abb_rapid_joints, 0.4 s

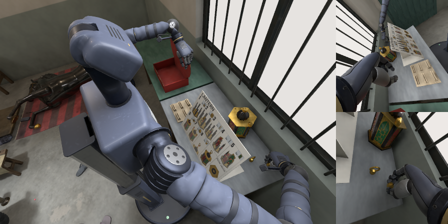R joints 54 60 -86 76 111 -30 -52, 538 -344 852, 0 0 -100, 69 72 0, 13, tips 15 31 124, 25 58 126, 7 61 125, -10 40 60, -21 39 54. L joints 83 71 -81 97 125 -75 -68, 471 296 1128, 0 -7 -100, -1 100 -7, 7, tips 16 -31 125, 16 -62 126, 7 -44 74, -10 -40 66, -21 -39 60. Torso joints 814. Base. Camera 52 -373 1733, 21 57 -79, 85 -51 -14
T_ROB_R: MoveAbsJ [53.9,59.5,-85.7,76.2,110.8,-30.2,-51.7], vmax, fine, tool0;
T_ROB_R: g_MoveTo 13.1;
T_ROB_R: Set_thumb [15.1,31.3,124.5];
T_ROB_R: Set_index [24.6,57.5,125.8];
T_ROB_R: Set_middle [6.6,61.4,125.5];
T_ROB_R: Set_ring [-9.6,39.8,59.7];
T_ROB_R: Set_little [-20.9,39.1,54.2];
T_ROB_L: MoveAbsJ [82.7,70.8,-80.6,96.7,125.3,-75.3,-68.1], vmax, fine, tool0;
T_ROB_L: g_MoveTo 6.8;
T_ROB_L: Set_thumb [15.5,-31.0,124.6];
T_ROB_L: Set_index [15.9,-61.9,125.8];
T_ROB_L: Set_middle [6.7,-43.7,74.4];
T_ROB_L: Set_ring [-9.7,-40.0,66.0];
T_ROB_L: Set_little [-21.5,-39.2,59.5];
Set_torso [814.1];
Set_base [0.0,0.0,0.0];

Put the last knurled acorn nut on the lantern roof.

T_ROB_R: MoveAbsJ [55.9,60.3,-87.5,77.4,111.2,-30.2,-50.8], vmax, fine, tool0;
T_ROB_R: g_MoveTo 0.0;
T_ROB_R: Set_thumb [17.0,45.1,120.6];
T_ROB_R: Set_index [23.0,51.1,123.7];
T_ROB_R: Set_middle [5.7,54.4,122.5];
T_ROB_R: Set_ring [-9.6,40.8,56.7];
T_ROB_R: Set_little [-20.9,40.2,52.2];
T_ROB_L: MoveAbsJ [82.6,70.8,-80.6,96.8,125.2,-75.2,-68.2], vmax, fine, tool0;
T_ROB_L: g_MoveTo 6.4;
T_ROB_L: Set_thumb [15.7,-30.1,124.7];
T_ROB_L: Set_index [16.5,-62.7,125.8];
T_ROB_L: Set_middle [6.6,-43.8,73.7];
T_ROB_L: Set_ring [-9.8,-40.0,65.6];
T_ROB_L: Set_little [-20.9,-39.4,58.9];
Set_torso [815.0];
Set_base [-0.1,0.0,0.0];
